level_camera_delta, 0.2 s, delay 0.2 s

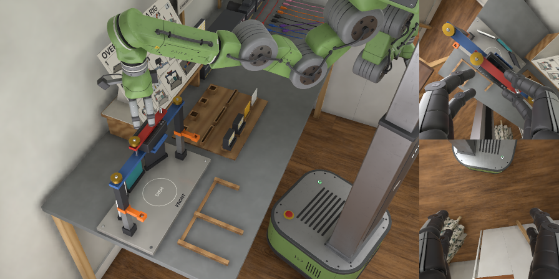R 748 1063 1361, 0 100 0, -84 0 55, 126, tips 18 -74 147, 18 74 147, -18 74 147, -18 -74 147. L -171 753 781, -1 100 0, -24 0 97, 45, tips 18 31 146, 18 -30 147, -18 -30 146, -18 31 146. Base. Camera 1133, 0 73 68, 100 0 0

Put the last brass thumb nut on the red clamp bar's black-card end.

R500500501500500500500m500500500r500500500 L520520611500488499501t500500500i500499500m500500500r500500500 B500500500
